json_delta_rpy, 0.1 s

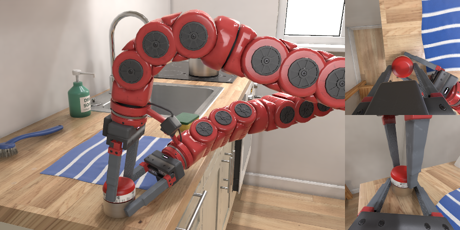R 704 417 19, 47 83 -31, 87 -50 0, 61. L 702 418 56, 18 0 -98, 2 -100 0, 61. Camera 427 922 380, 30 -90 -31, -95 -32 0

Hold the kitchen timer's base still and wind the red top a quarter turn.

{"right": {"position": {"x": 0.1, "y": -0.1, "z": 0.0}, "grip": 0.64}, "left": {"position": {"x": 0.1, "y": 0.1, "z": 0.0}, "rotation": {"roll": -0.3, "pitch": 0.0, "yaw": -4.0}, "grip": 0.64}}
